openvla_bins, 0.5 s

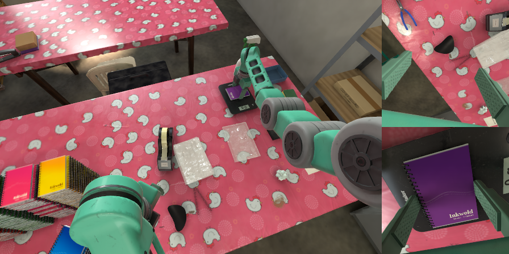R 272 -211 1004, 0 45 89, 30 85 -43, 86. L -112 227 457, 0 45 89, 44 -80 41, 104. Base. Camera 1601, 0 -45 -89

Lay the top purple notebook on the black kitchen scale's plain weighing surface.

127 131 135 128 128 128 199 128 128 128 128 128 128 255 128 128 128
